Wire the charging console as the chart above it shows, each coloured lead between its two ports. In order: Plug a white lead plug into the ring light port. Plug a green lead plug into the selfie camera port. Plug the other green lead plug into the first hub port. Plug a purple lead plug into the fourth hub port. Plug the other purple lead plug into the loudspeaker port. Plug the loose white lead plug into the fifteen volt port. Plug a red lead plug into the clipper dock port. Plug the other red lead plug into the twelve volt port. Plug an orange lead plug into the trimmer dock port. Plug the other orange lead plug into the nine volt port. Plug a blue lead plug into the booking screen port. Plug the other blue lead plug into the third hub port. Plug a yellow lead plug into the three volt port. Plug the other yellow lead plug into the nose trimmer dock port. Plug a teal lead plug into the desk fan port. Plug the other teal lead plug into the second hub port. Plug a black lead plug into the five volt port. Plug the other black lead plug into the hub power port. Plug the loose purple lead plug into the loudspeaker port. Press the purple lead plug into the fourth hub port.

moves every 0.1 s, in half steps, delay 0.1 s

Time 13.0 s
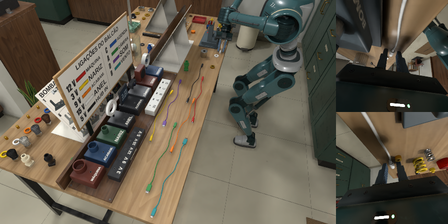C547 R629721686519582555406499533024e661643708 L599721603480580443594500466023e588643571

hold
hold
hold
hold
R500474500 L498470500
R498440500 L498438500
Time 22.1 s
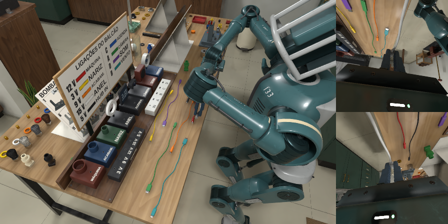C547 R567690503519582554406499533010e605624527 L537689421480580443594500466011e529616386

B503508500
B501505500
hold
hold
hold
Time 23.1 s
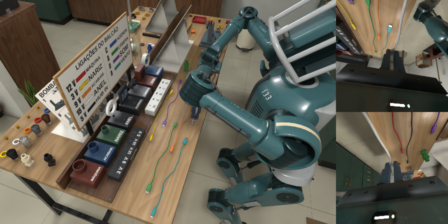C547 R560690498516585550407496537010e602624523 L532689416480583447595504470011e525615380

R430494457484518526500 L460494476530482508500
R430494459482518528500 L460494476530482508500
R430494459482518528500 L458494476530482508500
R430494457482518526500 L458494476530482508500
R430494459484518526500e472494484 L458496478530482508500
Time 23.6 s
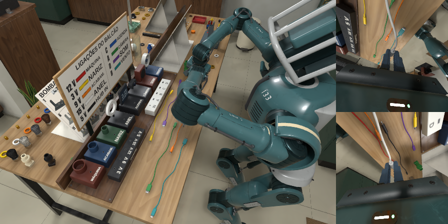C547 R541688486502594534418481555010e594623520 L521687410481593469598517489011e519611359

R428494459484520526500 L458496478530482508500
R428494457482520528500 L458494478530482508500
R428496457482518528500 L460494478528484508500
R428494457484518526500 L460496478528484508500
R428494457484518526500 L458496478530482508500
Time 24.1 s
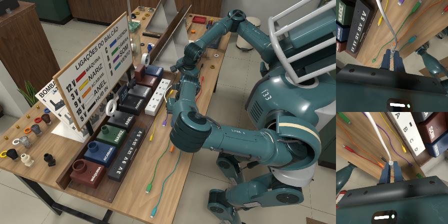C547 R522687474483596520436474572010e586624515 L510686404477597492596524511011e517611338

R426494457482518528500 L458494478530482508500
R426494457482518528500 L458494478530482508500
R428494459484518526500 L456494480528482508500
R428496457484518526500 L456494480528482508500e516518438
R426498457482520526500 L456494480530484508500e520518440
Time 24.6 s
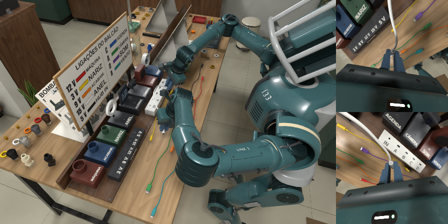C547 R502685462463592510456473586010e577627509 L498684398469594515591525534011e520615318

R424498455482520528500 L456494480530482510500
R424500455484518528500e466512466 L456494480530482508500
R424500455484518528500 L456494480530482508500
R424500457484518526500 L454492480530482510500
R424498457484518526500 L456492480530482510500
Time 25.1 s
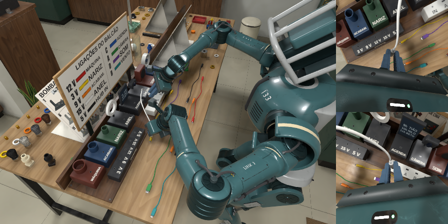C547 R481685450443582505479480596010e567631500 L486683392457584534581519555011e526622303

R424498457484520528500 L456492482530482508500
R424498455484520528500 L454490482530484508500
R424498457484518526500 L454490482528484508500
R426502459484518526500 L456490482528484508500
R434508465486516524500 L462490482526484508500
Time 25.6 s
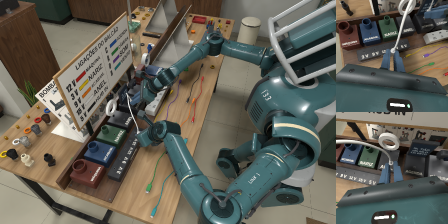C547 R460684437426567505500492600010e558638486 L474680387445569547570507571011e531630293

R450528474490512518500 L472494486520488506500
R468546484494508512500 L482496494512492504500e504504494
R486558494496504508500 L490498498
R496556500
R500540500500500500500 L500502500500500500500
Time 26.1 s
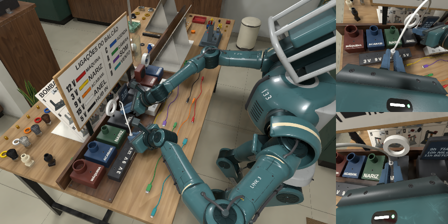C547 R450695432418557507508501600010e553648475 L468679385439560551564500577011e533633290

R500520500
R500508500
R500504502
hold
hold
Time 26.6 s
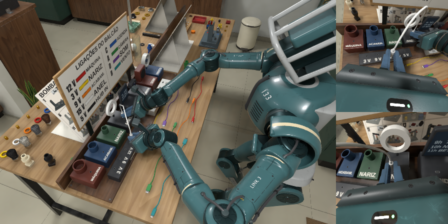C547 R450699432418557507508500600010e554652474 L468679385439560551564500577011e533633290

R500500500
hold
R500502500
R502506504
R502510508
R502510508
R500510504
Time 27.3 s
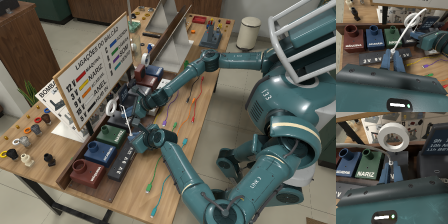C547 R450700433418557507508500600010e554652474 L468679385439560551564500577011e533633290

R500510500
R500512498
R500512500
R502512500
R502518500
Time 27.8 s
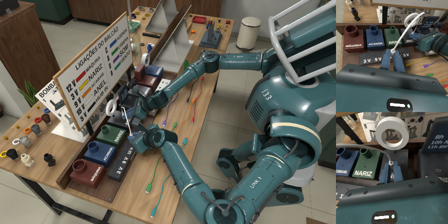C547 R450703434418557507508500600010e554654474 L468679385439560551564500577011e533633290

R504524500
R504530500
R504536500
R504530498
R504528498
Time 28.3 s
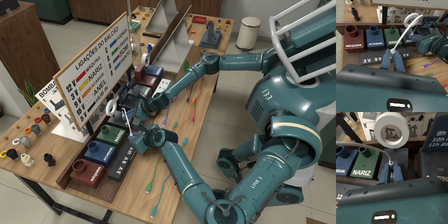C547 R450705434417555507508500600010e554656474 L469679385438560551564500577011e533633290

R504520500
R502512500
R500506500e498490498 L498500500
R500500500e496488498
R500498500
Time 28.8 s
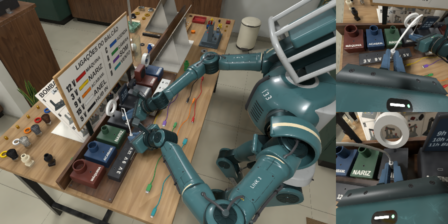C547 R450705434418557507508500600010e554655474 L468679385439560551564500577011e533633290

hold
hold
hold
R500500500500500500516
R504496500
R522474498
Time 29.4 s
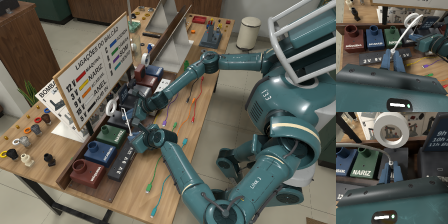C547 R450705434419558507508500600012e554654473 L468679385439560551564500577011e533633290

R542450496
R552432494
R554424494 L500500502
R560426496500498500500e516452544 L500506506500498500500
R570432499500494500500 L502510514500496500500
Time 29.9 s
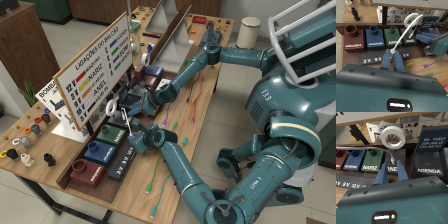C547 R461691432418557507508500600026e557647483 L468679385439560551564500577011e533633290

R580444503500490498500 L504518524500494500500
R588456507500486498500 L506524532502494500500
R594462507500484500500e546474564 L504528534502492500500
R592462507500486500500e546470556 L502528536500492500500
R576470505500488498500 L494532536500494500500
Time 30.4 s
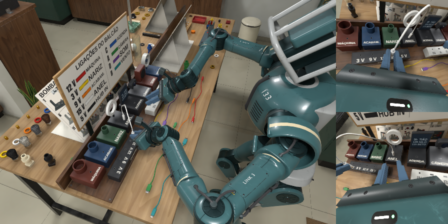C547 R483676433418557498498500600026e566637499 L469684392436560548560499580011e528635296

R558480504500490498500 L482536536500496500500e470512546
R532488502 L472542536e472512544
R512496500 L468544532500498500500e474518544
R502500500 L472546522
L482542514
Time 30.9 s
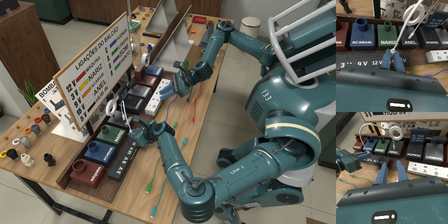C547 R496671434418557493491500600026e573634507 L464695401434560545557500582011e520639308

L492530508
L498516502
L500508498
L500506498
hold
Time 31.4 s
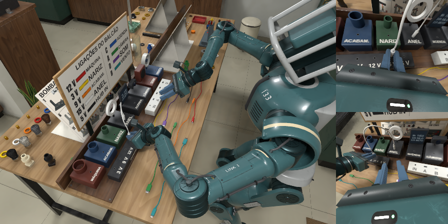C547 R496671434419558493491500600026e573634507 L461702403434560545556499583011e519644311

hold
hold
L500508502
L500516504
L500518502
L500516500
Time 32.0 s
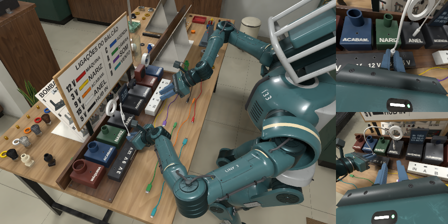C547 R496671434419558493491500600026e573634507 L461704403434560545556500583011e519645311

L500512500
L500514500
L502518498
L502524498
L502530498e498506506
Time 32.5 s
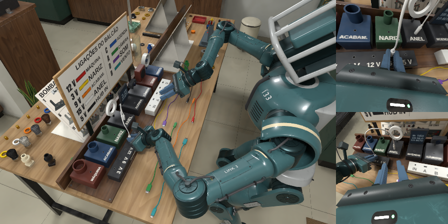C547 R496671434419558493491500600026e573634507 L461707404434559546556500583011e519647312

L504536496
hold
hold
L502520498
L500512500
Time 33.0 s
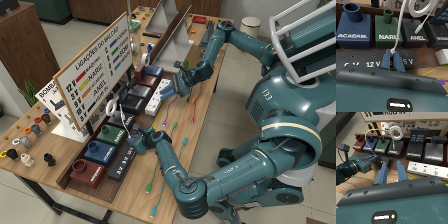C547 R496671434418557493491500600026e573634507 L461708404433558546556500583011e519649312

L500506500
L500500500
L500498500
hold
hold
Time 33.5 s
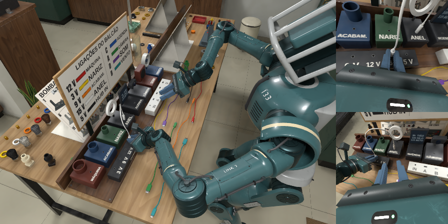C547 R496671434419558493491500600026e573634507 L461708404434560545556500583011e518647312

L500500500500500500515
L504496498
L522478484
L544454470
R504500498502498500500 L556434460498502500500e528464442
R508500496504496498503 L564432454496504500518e532456440
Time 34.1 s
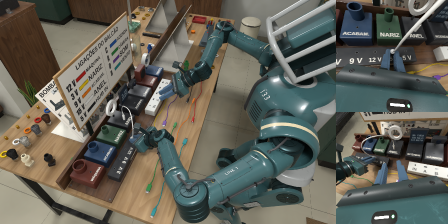C547 R495672435419558493491500600026e573634507 L466703400435561545557499582012e520646308

R506512498508492490500 L546462460488508496500
R504524498512488482496 L528476466480514494500
R510526498516484480500 L518484468474518492500
R514526496518482478500 L512486470472522490500
R512530496518482476500 L508488472470522488500
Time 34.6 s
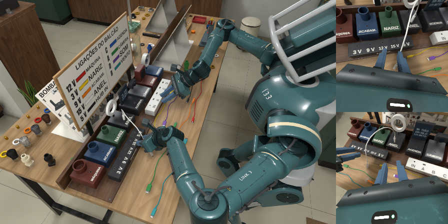C547 R498676434428568491480491598025e572631506 L476693390443570542566509575029e527635297

R510530498520482474500 L506488474470522490500
R512528498520482476500 L508488472470522490500
R514528498518482476500 L508488472470522490500
R512528500518482476500 L508492470470520490500
R512526498520482476500 L508496468470520490500
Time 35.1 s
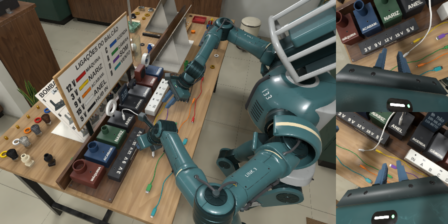C547 R501684433447584494461481590025e569627501 L478690382458585530581521555029e528627297

R514522498520482476500 L508502466470522490500
R516518498520482474500 L510508464472522490500
R516516500520482474500 L510512462472522490500e500486508
R514516500518482476500 L508512460470522492500
R514516500518482476500 L506510460470520492500
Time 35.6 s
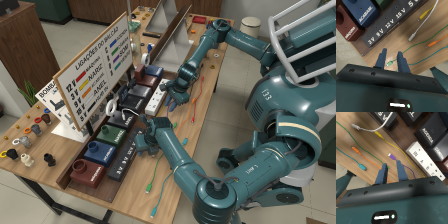C547 R505690433468595503441477577025e564626494 L481691372470595513592524531029e528623299

R514516500520482476500 L508510460470520490500
R516516498520482476500 L508512460470522490500
R516514500518482476500 L506512460470522490500
R514514500518482476500 L506510460470520490500
R514516500520482476500 L506510462470520492500
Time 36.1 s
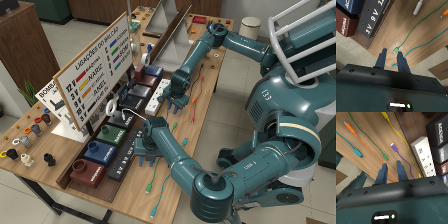C547 R509694433488598517424480562025e559626485 L483694361479597491598521505029e527621301

R512520502520482476500 L506514466472522492500e490510512
R512526502518482476500e482508456 L504522470472522490500e486514516
R510534502518482476500 L504534478470520490500e480510528
R506538504520482478500 L504540484470520490500e476516534
R506542504520482478500 L502542486472520492500e476528534
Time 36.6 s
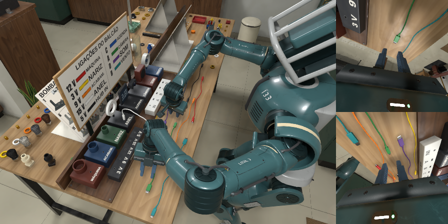C547 R513701433506594534411490545025e554629474 L484700354484593468598510481029e523623306

R504540502518484478500 L500540488474520492500e478526534
R502530502512488484500 L500530492480514494500
R502518502506492492500 L500518496488508496500
R502510502504496496500 L500508498494504498500
R500504500 L500504500498502500500
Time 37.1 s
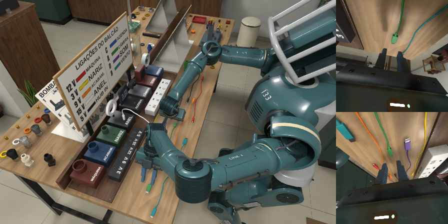C547 R514709434515588546406499533025e551635464 L484708351484587454594500467029e518628314

hold
R500500500500500500500
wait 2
R500520502508500496500 L502520500492500502500
R500538504516500494500 L504540502484500506500e484528532
R500544502516500494500 L502546504482498506500e482544536
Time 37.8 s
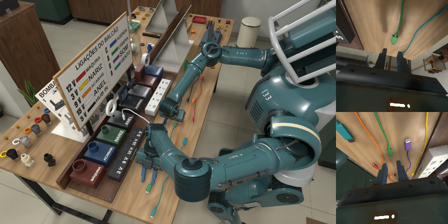C547 R514711434516586548406499533025e550637461 L484710351483586451594500467029e518629316

R500538502514500496500 L502538504486498504500
R502532500508500496500 L502530502
R502524500 L500524500498500502500
R500516500 L500518500
R500512500 L502512500
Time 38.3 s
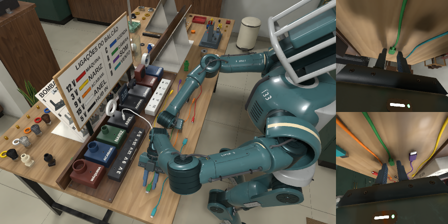C547 R514720435520580557406500533025e550645453 L485720352481580443595500468029e514636322

hold
hold
R500504500500498500475 L500506500500500498471
hold
hold
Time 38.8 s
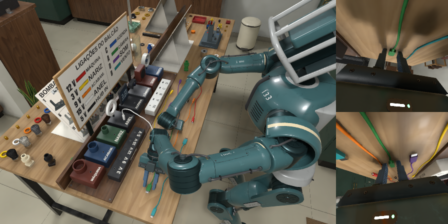C547 R514721435519580557406499533021e550646453 L485721352481579442595500468028e514637323

hold
hold
hold
R498500502 L502500498
R498472502 L502474498
R498438500 L500440498
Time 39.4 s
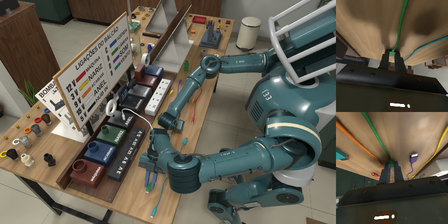C547 R514721435519580557405500532012e550646453 L485721352481580443595500468016e514637323

R500416498 L500416500
R500410500 L500408500
R498408502 L500406500
R500410500 L500410500
R500430500e506452500 L500430500
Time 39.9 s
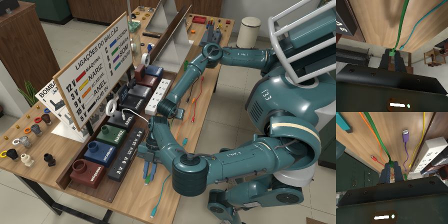C547 R513700435519580557405499532012e550633457 L485700352481580443595500468016e517627317

R500454500e506458492 L498454500
R500478500e504474492 L498478500
hold
L500500500
hold
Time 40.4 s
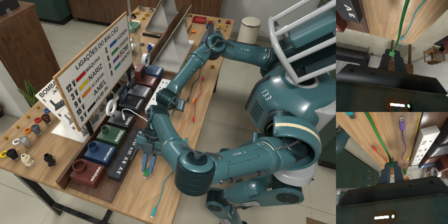C547 R513689435519580557405500532012e551624457 L485688352481580443595499468016e519622316

hold
hold
B500498500
B500493500
B500486500
B500479500
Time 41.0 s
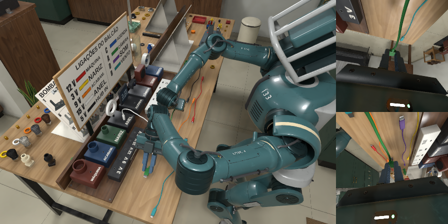C547 R514689436519580557405500532012e552624458 L485689353481580443595499468016e519622317

B501474500
B501470499
B501468499
B500467500
B500468500
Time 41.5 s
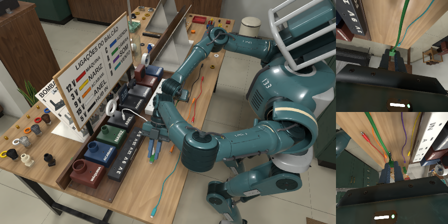C547 R519689451519580557405500533012e556624471 L490689369481580443595499468016e524622331

B501471500
B501475499
B501481500
B500488500
B500495500
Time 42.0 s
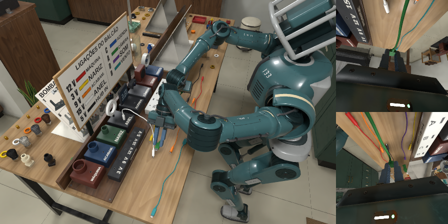C547 R523689465519580557405500533012e561624485 L494689382481579442595499468016e528622345

hold
hold
R488498506494508512500 L498498512512494504500
R478496512490518522500 L498494526522486506500
R472494516488522526500 L498494530528484508500
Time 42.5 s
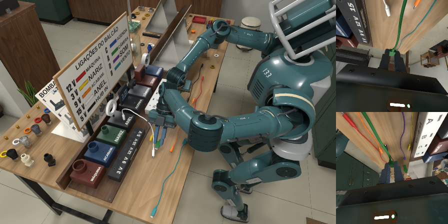C547 R522689466517582554407495537012e561623488 L494688384481582447596503471016e529622345

R472494514486522526500 L498496530528484508500
R472494512486520528500 L498496530528484508500
R470494512486520528500 L498494532528484508500
R470496512488520526500 L498494532528484508500
R470496512488522526500 L496496530528484506500
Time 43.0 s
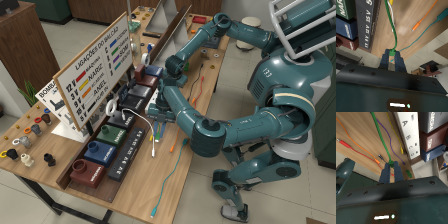C547 R514687469505591541420479556012e564620497 L494687392481592467598516488016e530623342

R470494512486522528500 L496496532528484508500
R470494512486520528500 L496494532528482508500
R470494514488520526500 L498494532528484508500
R470494512488520526500 L496496532528484508500
R468494512488520528500 L496496532528484508500
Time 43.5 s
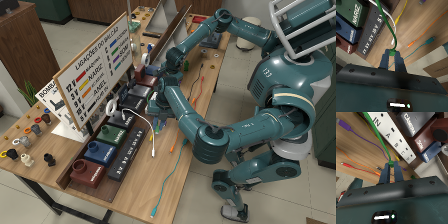C547 R505686473488595530440469573012e566619505 L493685401478597489597523509016e532625338

R470496512486522528500 L496494534528484508500
R468496512486522526500 L496494534528484508500
R468494510488520526500 L496494534528484508500
R468496510488520526500 L496494534528484508500
R468496512486522528500 L496496534528484508500
